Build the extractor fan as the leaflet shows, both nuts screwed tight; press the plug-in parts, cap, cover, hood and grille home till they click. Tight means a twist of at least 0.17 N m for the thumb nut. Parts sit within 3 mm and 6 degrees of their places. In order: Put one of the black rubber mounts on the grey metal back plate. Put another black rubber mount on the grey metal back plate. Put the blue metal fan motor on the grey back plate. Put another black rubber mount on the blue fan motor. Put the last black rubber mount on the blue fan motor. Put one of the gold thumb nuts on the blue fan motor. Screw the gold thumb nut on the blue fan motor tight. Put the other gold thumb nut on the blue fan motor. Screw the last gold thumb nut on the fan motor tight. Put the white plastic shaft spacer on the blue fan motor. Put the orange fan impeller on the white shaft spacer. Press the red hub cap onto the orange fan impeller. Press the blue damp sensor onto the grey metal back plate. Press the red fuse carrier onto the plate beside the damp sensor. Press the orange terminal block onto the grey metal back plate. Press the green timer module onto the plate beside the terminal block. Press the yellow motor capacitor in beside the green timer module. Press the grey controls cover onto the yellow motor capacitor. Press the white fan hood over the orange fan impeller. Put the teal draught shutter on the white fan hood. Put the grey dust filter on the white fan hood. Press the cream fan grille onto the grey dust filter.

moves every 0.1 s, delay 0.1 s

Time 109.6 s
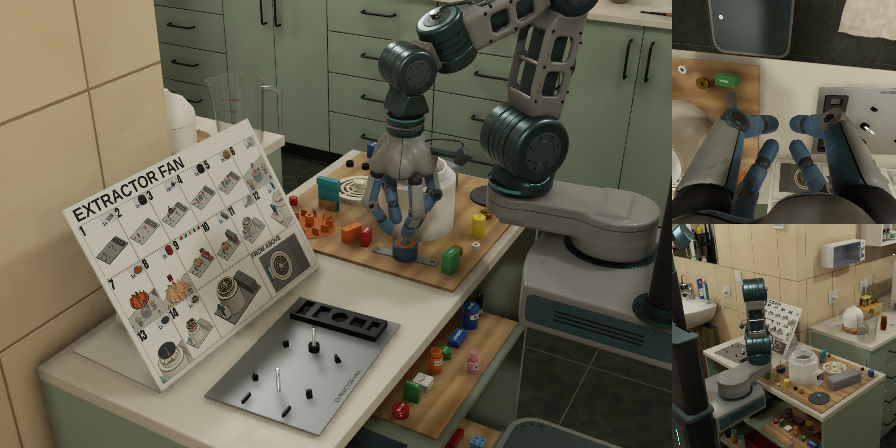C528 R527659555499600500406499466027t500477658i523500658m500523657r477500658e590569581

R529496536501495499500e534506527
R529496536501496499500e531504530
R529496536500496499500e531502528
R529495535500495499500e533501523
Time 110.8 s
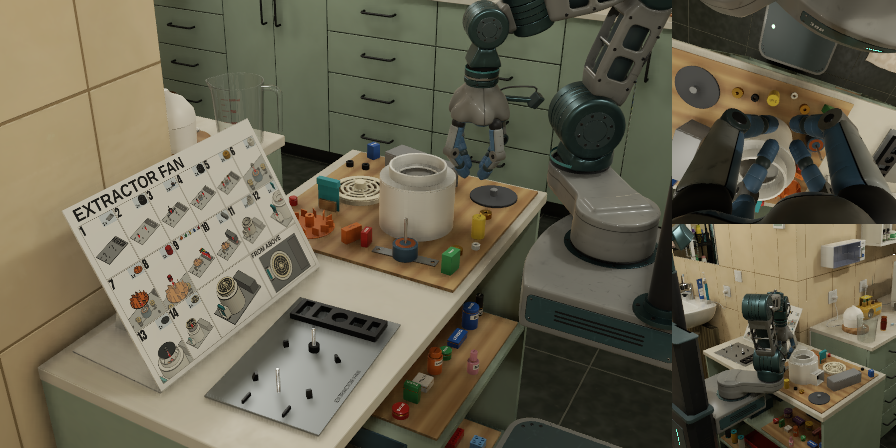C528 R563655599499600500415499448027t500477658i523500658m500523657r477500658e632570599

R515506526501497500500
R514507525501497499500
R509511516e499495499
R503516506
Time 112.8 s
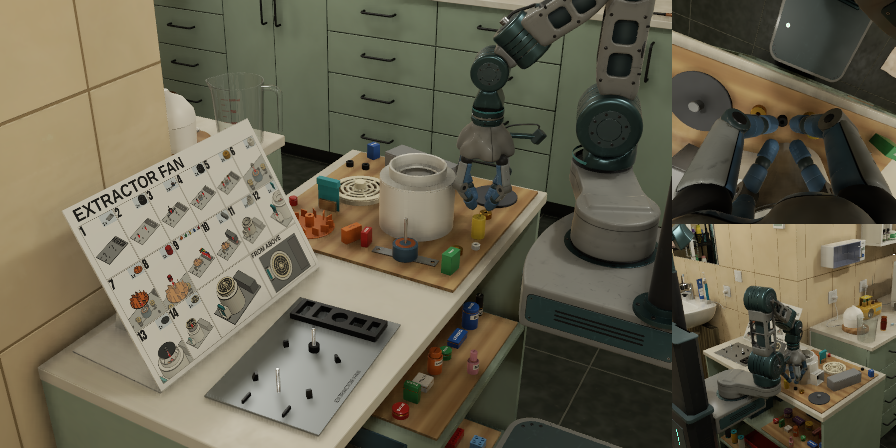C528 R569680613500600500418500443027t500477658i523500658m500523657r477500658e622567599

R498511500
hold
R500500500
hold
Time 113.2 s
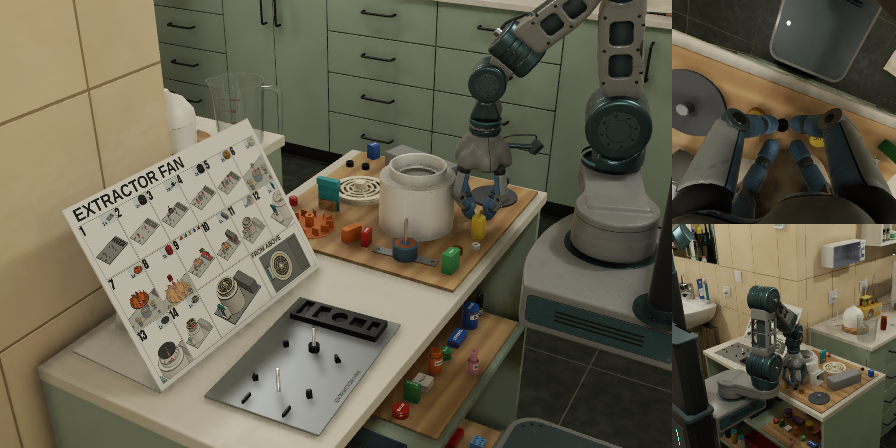C528 R568684613500600500418500443027t500477658i523500658m500523657r477500658e617568600

hold
R500502500
R499505500
R499506501
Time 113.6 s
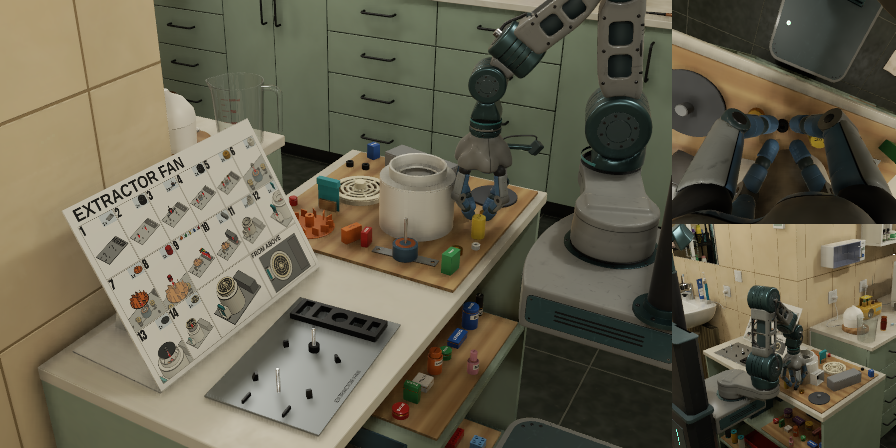C528 R568685613500600500418500443027t500477658i523500658m500523657r477500658e617568600

R500506501
R500505500500499500500
R500505500
R499506500
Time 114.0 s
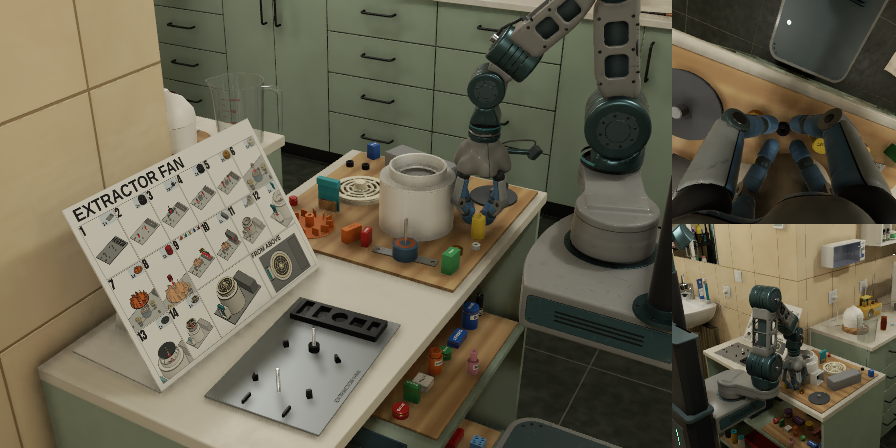C528 R568688614500600500419500442027t500477658i523500658m500523657r477500658e614568601

R500505500
R500503500
R500502500
R500502500
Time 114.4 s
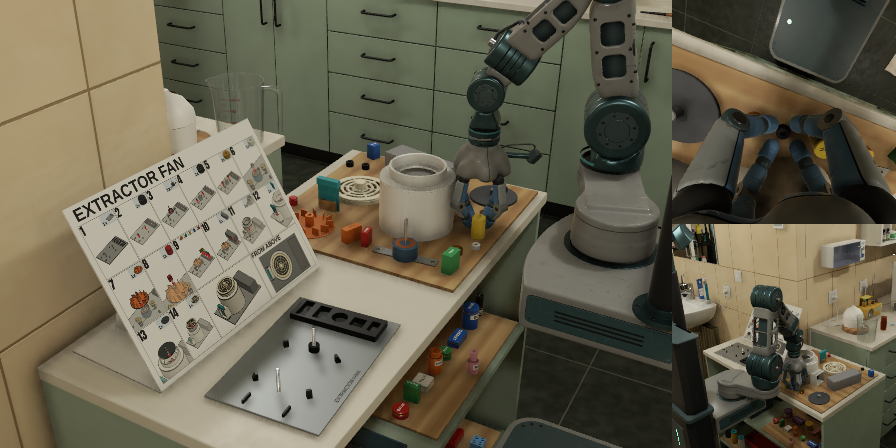C528 R568690614500600500419500442027t500477658i523500658m500523657r477500658e612569602

R500502500
R500502500
R500502500
hold
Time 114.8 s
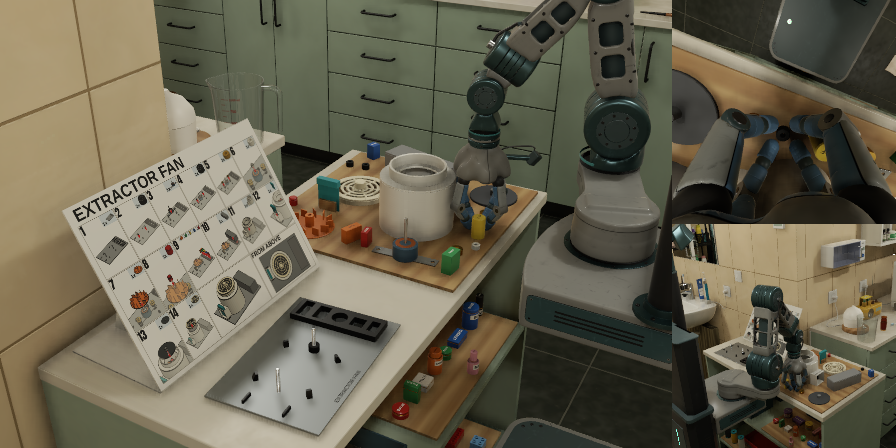C528 R568691614500600500419500442027t500477658i523500658m500523657r477500658e612569602

R500501500
R500502500r499500500
R500500500
Rr499500500
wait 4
Rt500504500i496500500m500497500r504500500
Rt500505500i495500500m500496500r505500500
Rt500505500i495500500m500496500r505500500
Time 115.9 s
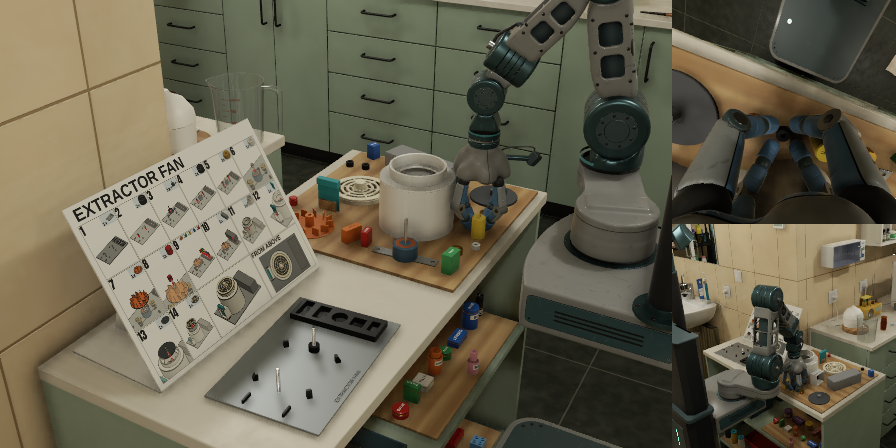C528 R568691614500600500419500442024t500479658i521500658m500522657r479500658e611569602

Rt500505500i495500500m500496500r505500500
Rt500505500i495500500m500496500r505500500
Rt500505500i495500500m500496500r505500500
Rt500502499i497500498m500498499r503500498
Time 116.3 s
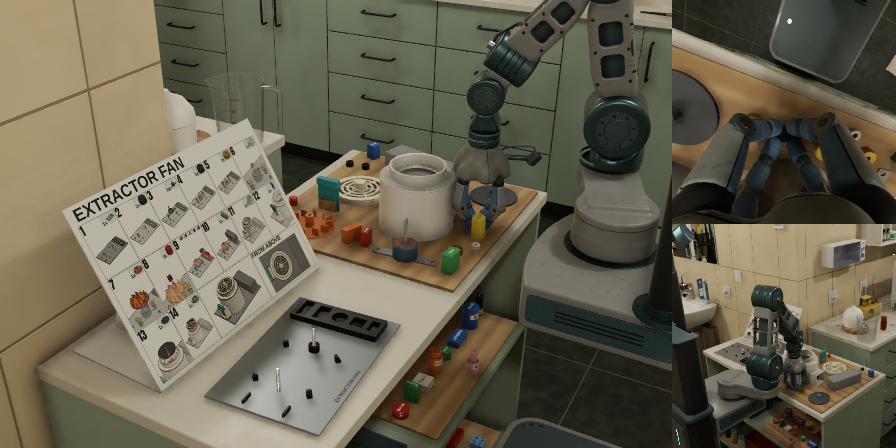C528 R568691614500600500419500442015t500484658i517500658m500518658r483500658e611569602

Rt500505497i491500495m500492496r509500495
Rt500509494i485500491m500486492r515500491
R500500500t500510494i484500491m500485492r516500491
R500495500i485500492r515500492
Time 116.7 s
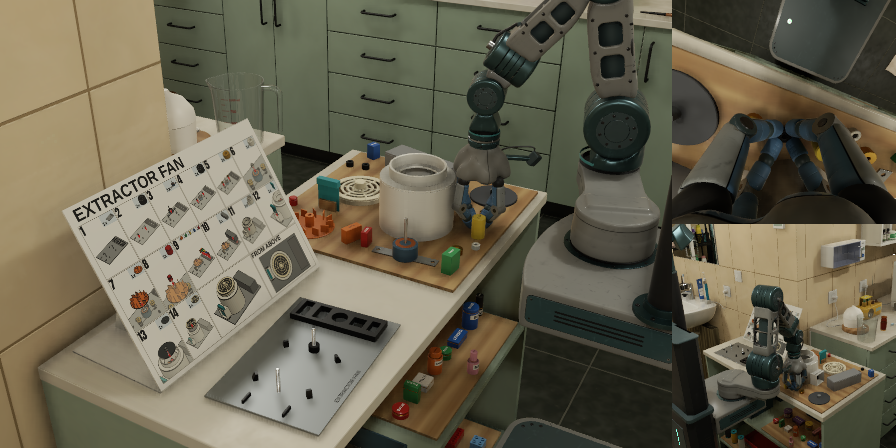C528 R568691614500600500419500442012t500486657i516500657m500517657r484500657e611569602

R501490499
R501487499501500500500t500509496
R501486499
R502481499
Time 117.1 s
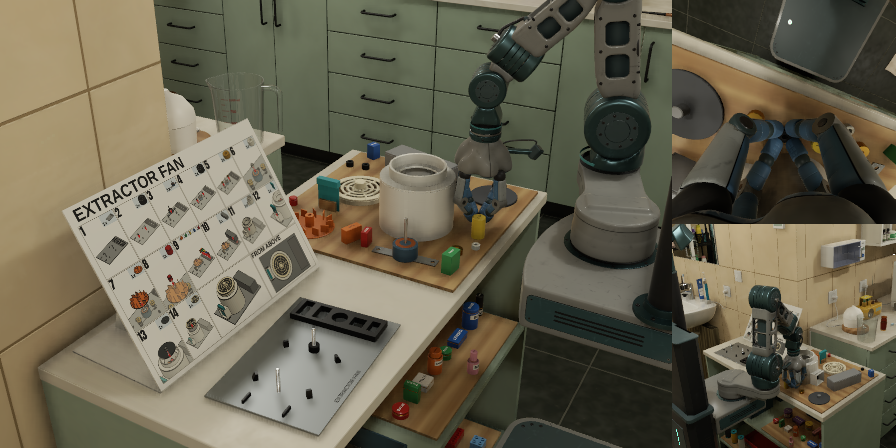C528 R569686613500600501419500442012t500486657i515500657m500517657r484500657e615568601

R503475499
R503472499
R503472498
R502471493
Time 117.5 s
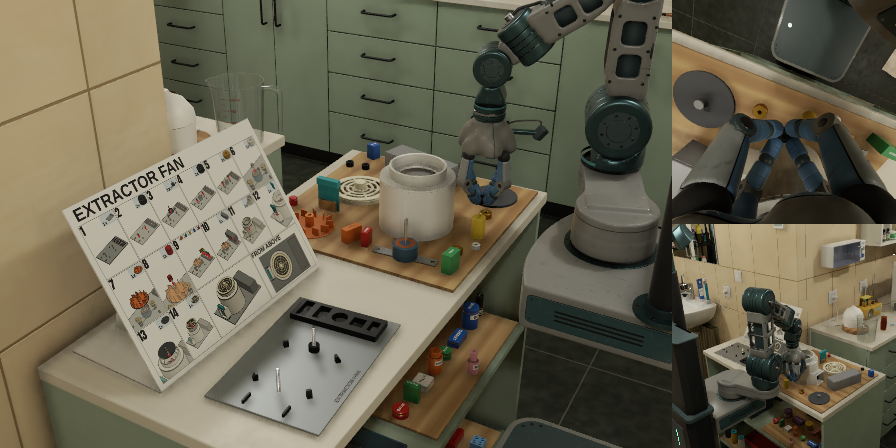C528 R570676613500600501419500442012t500486657i515500657m500517657r484500657e625568598

R501469487
R500469484
R498470483e514500499
R490477476499503500500
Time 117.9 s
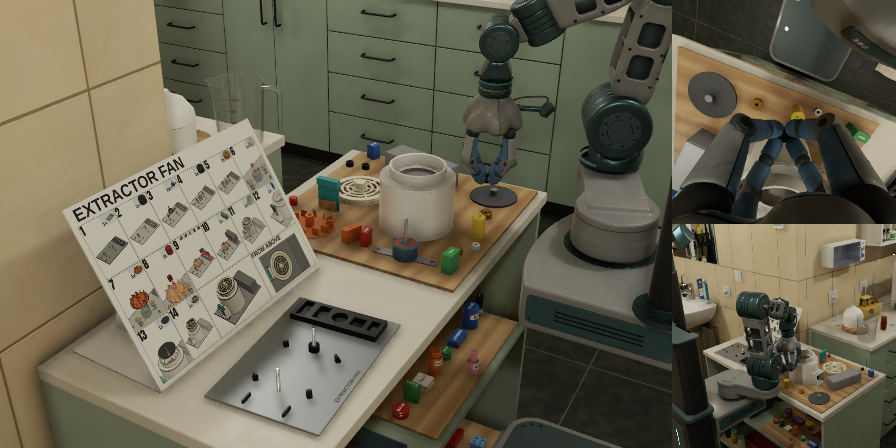C528 R570662608499600501419500442012t500486657i515500657m500517657r484500657e635569597

R481486466499506500500
R474491461499508499500
R473493460500508499500
R474496462500507500500
